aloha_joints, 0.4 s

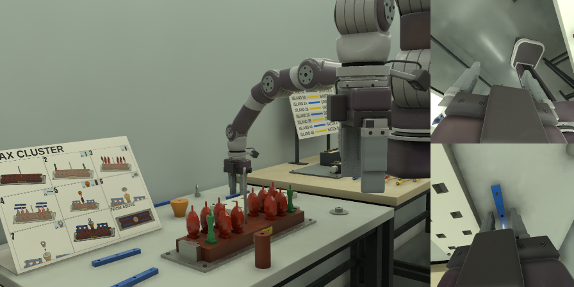R joints 51 81 4 50 0 45 -102, 394 -605 837, 0 0 -100, 77 -64 0, 37. L joints 51 -2 28 118 1 36 -52, 240 408 1093, 1 -1 -100, 0 -100 1, 94. Torso joints 805. Base. Camera 425 1041 1222, 3 -99 -12, -100 -3 -3
[0.895, -0.032, 0.486, 2.054, 0.018, 0.635, -0.910, 1.00, 0.895, 1.420, 0.076, 0.866, 0.000, 0.778, -1.775, 0.39, 0.805, 0.000, 0.000, 0.000]

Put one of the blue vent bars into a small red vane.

[0.895, -0.032, 0.486, 2.054, 0.018, 0.635, -0.910, 1.00, 0.893, 1.420, 0.077, 0.866, 0.000, 0.779, -1.773, 0.00, 0.805, 0.000, 0.000, 0.000]
